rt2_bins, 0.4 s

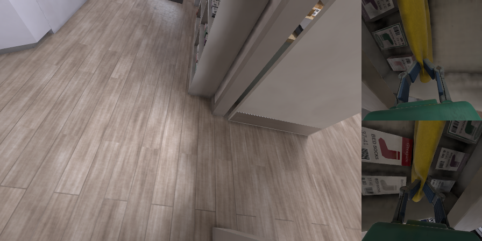R 519 -52 118, 27 -14 -95, 85 -44 30, 7. L 618 142 115, 26 -14 -96, -85 43 -29, 7. Base. Camera -3104 1063 853, -33 -41 -85, -92 36 19

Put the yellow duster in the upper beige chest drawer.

0 101 142 110 132 137 129 246 100 142 104 132 137 128 246 128 128 128
